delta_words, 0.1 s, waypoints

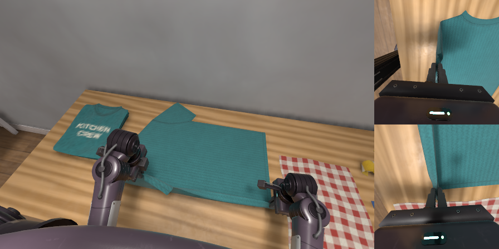R 329 718 175, 0 100 0, 21 0 98, 5. L -172 605 250, 0 100 0, 20 0 98, 5. Base. Head 12 52. Camera 1606, 0 78 62, 100 0 0

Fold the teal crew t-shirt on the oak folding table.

R right 3 up 5 away 14 tipaway 0 open 1 L right 8 up 12 away 41 tipaway 0 open 2 B500500500 E502500
